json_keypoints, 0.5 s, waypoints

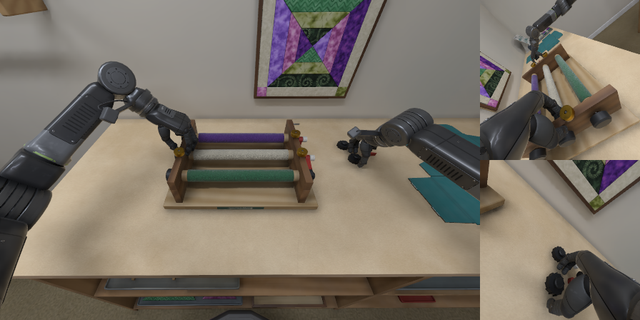R 617 -416 17, -1 -12 -99, 99 -11 0, 58, tips 15 11 124, 24 86 125, 6 83 125, -10 40 66, -21 39 60. L 554 168 106, 0 -1 -100, -2 100 -1, 11, tips 15 -35 123, 22 -61 126, 8 -62 126, -10 -43 56, -22 -42 50. Base. Head 0 36. Camera 154 -2 462, 71 0 -70, 0 -100 0
{"right": {"points": [619.0, -401.9, 136.4, 578.5, -411.7, 17.3, 655.9, -420.1, 17.2], "thumb": [15.1, 11.3, 124.2], "index": [23.7, 85.6, 125.1], "middle": [6.0, 82.8, 125.4], "ring": [-10.3, 40.0, 65.7], "little": [-21.3, 38.6, 59.6]}, "left": {"points": [554.3, 169.3, 226.4, 553.9, 183.9, 106.3, 554.5, 152.6, 106.5], "thumb": [14.9, -35.4, 123.2], "index": [21.6, -61.4, 126.3], "middle": [8.0, -62.0, 125.6], "ring": [-10.0, -43.0, 55.7], "little": [-22.0, -42.1, 50.4]}, "base": [0.0, 0.0, 0.000], "head": [-0.001, 0.634]}

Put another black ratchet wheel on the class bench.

{"right": {"points": [624.0, -416.3, 182.6, 588.8, -362.2, 78.0, 641.5, -369.6, 70.2], "thumb": [14.8, 25.6, 124.8], "index": [23.7, 72.3, 125.9], "middle": [6.0, 70.1, 125.3], "ring": [-10.2, 40.6, 66.0], "little": [-21.3, 39.2, 59.9]}, "left": {"points": [553.5, 170.3, 226.3, 553.2, 179.9, 106.2, 553.6, 159.7, 106.3], "thumb": [17.6, -73.5, 102.1], "index": [19.9, -35.5, 115.3], "middle": [5.2, -43.2, 116.7], "ring": [-10.1, -43.2, 55.6], "little": [-21.6, -42.1, 50.3]}, "base": [-0.1, 0.0, 0.000]}
